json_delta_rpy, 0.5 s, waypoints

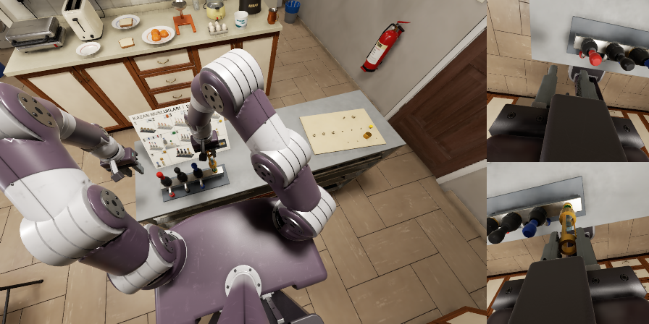R 406 17 1059, 0 0 -100, 1 -100 0, 27. L 395 305 1081, 0 0 -100, 1 -100 0, 33. Base. Camera 4 -16 1713, 45 -13 -89, -27 -96 0

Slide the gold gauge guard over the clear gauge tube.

{"right": {"position": {"x": -0.3, "y": -0.2, "z": -13.0}, "rotation": {"roll": 0.0, "pitch": -0.1, "yaw": -0.3}, "grip": 0.22}, "left": {"position": {"x": 0.0, "y": -0.1, "z": 0.0}, "rotation": {"roll": 0.3, "pitch": -0.1, "yaw": -0.3}}, "base": {"forward": 0.0, "left": 0.5, "turn_left": 0.0}}
